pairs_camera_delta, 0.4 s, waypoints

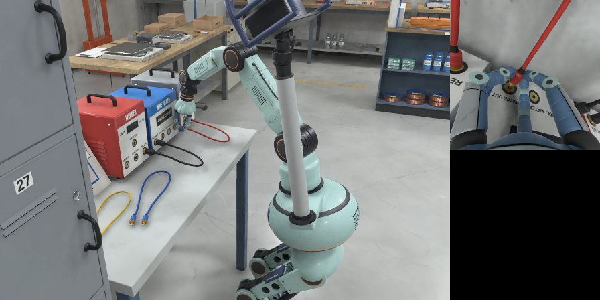R -198 -101 1938, -19 84 51, -38 42 -83, 7, tips 0 -26 145, 5 0 146, -4 1 147. Base. Camera 1696, -1 -89 -45

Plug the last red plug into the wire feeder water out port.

position x=-6 y=-1 z=+2 rotation rx=+0.0 ry=+0.0 rz=+0.1 grip=+31 thumb thumb_x=+0 thumb_y=+30 thumb_z=-17 index index_x=-38 index_y=-20 index_z=-40 middle middle_x=+38 middle_y=-21 middle_z=-42 | base forward=+0 left=+0 turn_left=+0.0
